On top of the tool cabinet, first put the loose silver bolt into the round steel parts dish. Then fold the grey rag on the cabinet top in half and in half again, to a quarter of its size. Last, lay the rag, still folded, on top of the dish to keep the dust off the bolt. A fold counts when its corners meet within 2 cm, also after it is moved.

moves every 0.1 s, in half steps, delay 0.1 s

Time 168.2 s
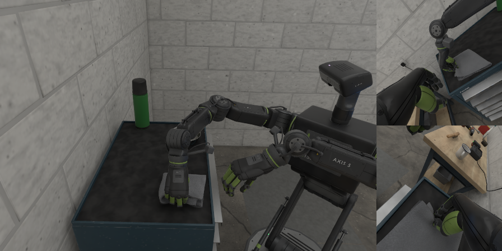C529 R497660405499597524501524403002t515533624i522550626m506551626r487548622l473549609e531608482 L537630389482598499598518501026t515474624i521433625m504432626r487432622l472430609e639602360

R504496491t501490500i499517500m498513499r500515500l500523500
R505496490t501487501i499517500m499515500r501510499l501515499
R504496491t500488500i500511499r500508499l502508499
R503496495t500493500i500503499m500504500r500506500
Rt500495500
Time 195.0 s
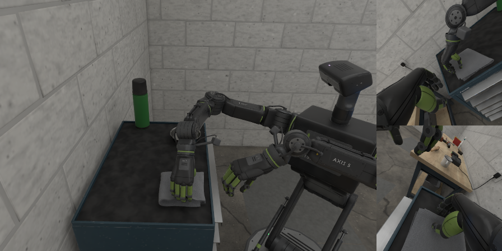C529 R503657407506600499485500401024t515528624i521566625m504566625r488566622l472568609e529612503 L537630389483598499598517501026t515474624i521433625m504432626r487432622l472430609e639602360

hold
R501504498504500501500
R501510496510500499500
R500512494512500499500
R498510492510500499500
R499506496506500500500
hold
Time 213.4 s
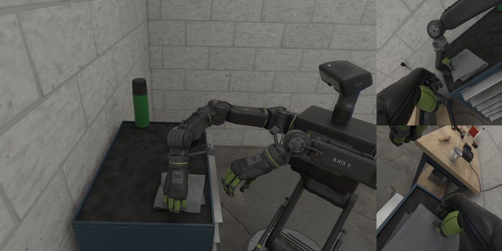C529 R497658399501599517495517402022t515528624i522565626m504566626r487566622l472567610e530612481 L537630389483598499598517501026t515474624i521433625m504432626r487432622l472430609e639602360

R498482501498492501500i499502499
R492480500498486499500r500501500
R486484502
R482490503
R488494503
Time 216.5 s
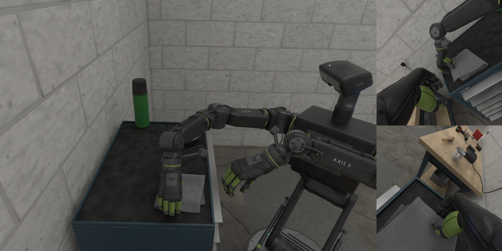C529 R492662400499599517502517401028t515526625i521568625m504569626r488569622l473571609e530615478 L537630389482598499598518501026t515474624i521433625m504432626r487432622l472430609e639602360

Rt500506500i500495500m500494500r500495500l500495500
R503502503502502499500
R504502505506502498500t500506500i500495500m500494500r500495500l500495500
R503504503506500500500t500507499i500495500m500494500r500495500l500495500
R503504503506500500500t500506500i500495500m500494500r500495500l500495500
R504502505506500500500t500505500i500495500m500494500r500495500l500495500
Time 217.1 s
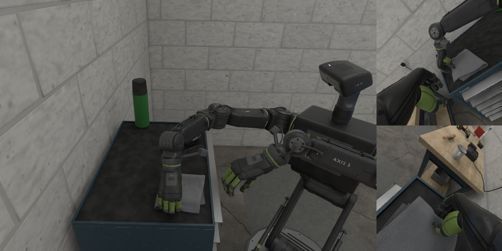C529 R492662401500598520501520402017t515530625i521562626m504561626r488563622l473564609e531615477 L537630390482598499598518501026t515474624i521433625m504432626r487432622l472430609e639602360

R502502506506500500500t500501500i500494500m500494500r500495500l500495500
R502504506506500500500i500494500m500494499r500495500l500495500
R502504506506500500500t500499499i500494499m500493499r500495500l500495500
R504502505i500493499m500494499r500495500l500495500
Ri500494499m500495500r500495500l500495500
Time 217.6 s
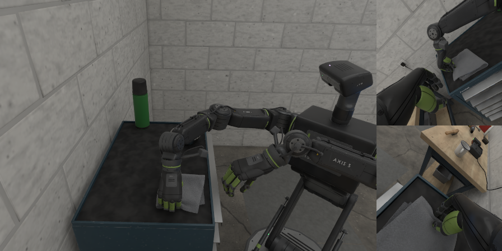C529 R492662402500597526501526403007t515531625i521554626m504552625r488555622l473556609e532614474 L537630389483598499598517501026t515474624i521433625m504432626r487432622l472430609e639602360

Ri500495499m500496500r500494500l500495500
Rt501509498m500498499l500496500
R502502501t502523493i499491496m501496497
Rt504534486i498484492m501493495
R502502501t505536483i498482491m501491495
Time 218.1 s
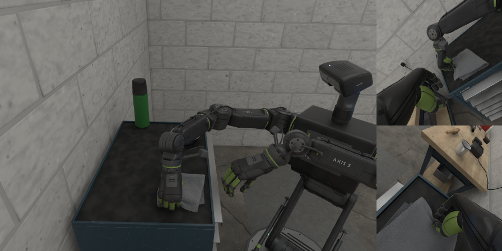C529 R492662402500596526501526404002t515532624i521549625m504548625r488548622l472550609e532614474 L537630389482598499598518501026t515474624i521433625m504432626r487432622l472430609e639602360

hold
R502502501t504535484m502490495
Ri498481491
Ri498480491m502489495
Rt504535483
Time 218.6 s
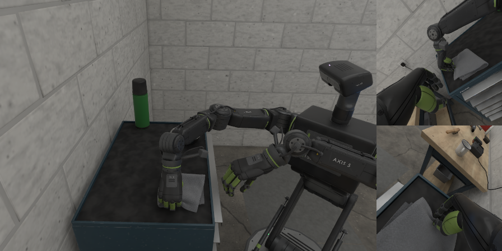C529 R492662402500597526501526403000t515535624i521550625m505549625r488547622l473549609e532614474 L537630389482598499598518501026t515474624i521433625m504432626r487432622l472430609e639602360

Ri498479490
Rt505537483i498479490
R503492503
R502480508
R503470510t504537482
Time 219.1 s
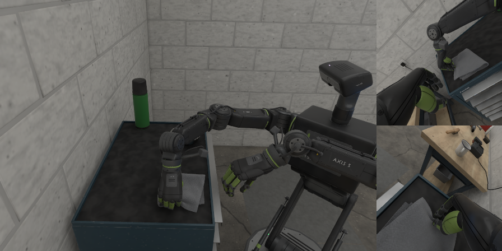C529 R492661402500596526501526404000t515535625i521550625m502547626r488547622l473549609e532614475 L537631389483598499598517501026t515474624i521433625m504432626r487432622l472430609e639602360

R503464510
R505462509
R504460507
R504468505
R503482503
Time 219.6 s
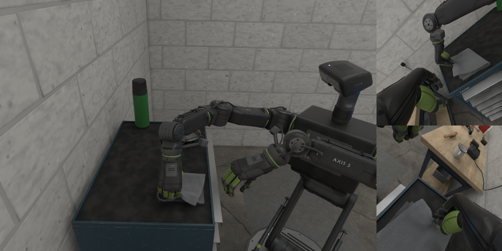C529 R492652405500597526501526403000t515535625i521550625m502547626r488547622l473549609e532611476 L537630389482598499598518501026t515474624i521433625m504432626r487432622l472430609e639602360

hold
hold
R504498501
hold
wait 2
R505476519498500499500
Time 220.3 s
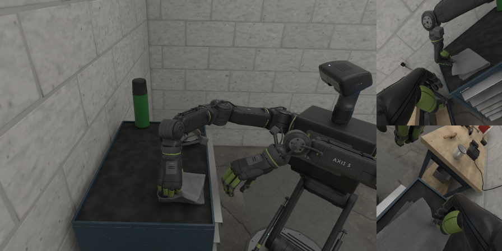C529 R492651405500597526501526404000t515535625i521550625m502547626r488547622l473549609e532610476 L537630389483598499598517501026t515474624i521433625m504432626r487432622l472430609e639602360

R507454538494500500500
R505442546492500500500i497478489
R505444548494500500500e499478548
R507448548494500500500e501476548
R507450548492500500500e500484550
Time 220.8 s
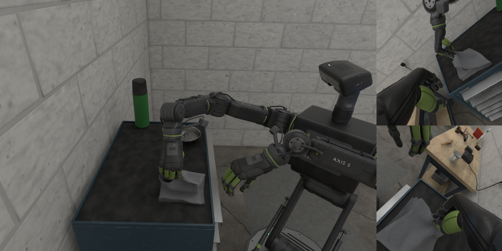C529 R492640415500598521501521402000t516536625i522550626m502547626r488547622l473549609e531606487 L537630390482598499598518501026t515474624i521433625m504432626r487432622l472430609e639602360

R506452550492500500500
R505452553494500500500
R505456555494500500500
R507462554492500500500
R508468552492500500500
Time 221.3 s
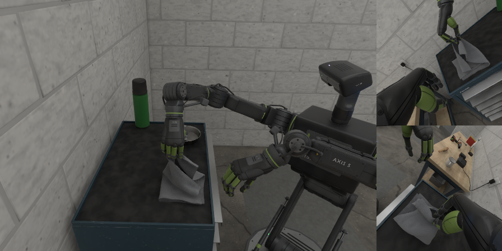C529 R493628429500599514501514401000t516536625i522550626m502547626r488547622l473549609e531603501 L537630389483598499598517501026t515474624i521433625m504432626r487432622l472430609e639602360

R507474546492500500500
R507476540494500500500
R506482536496500499500
R506488521498500499500
hold
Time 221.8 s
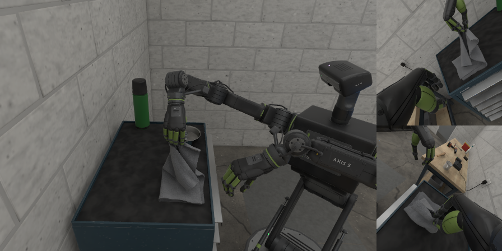C529 R494623440500600507501507400000t516536625i522550626m502547626r488547622l473549609e532604513 L537630389483598499598517501026t515474624i521433625m504432626r487432622l472430609e639602360

R504496499
hold
hold
hold
hold
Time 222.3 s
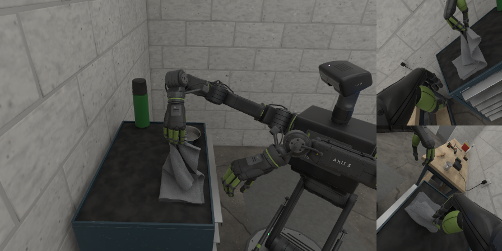C529 R494623440500600507501507400000t516536625i522550626m502547626r488547622l473549609e532604513 L537631389483598499598517501026t515474624i521433625m504432626r487432622l472430609e639602360

hold
hold
hold
hold
hold
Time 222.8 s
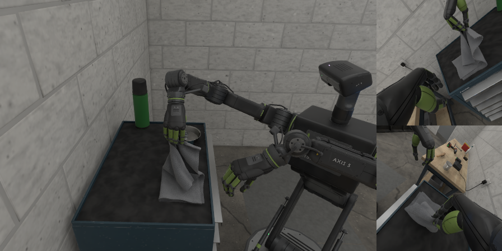C529 R494623440500600507501507400000t516536625i522550626m502547626r488547622l473549609e532604513 L537630389483598499598517501026t515474624i521433625m504432626r487432622l472430609e639602360

hold
R500502479
R498508457502500501500
R499514444504500501500
R499516446506500500500e498488449
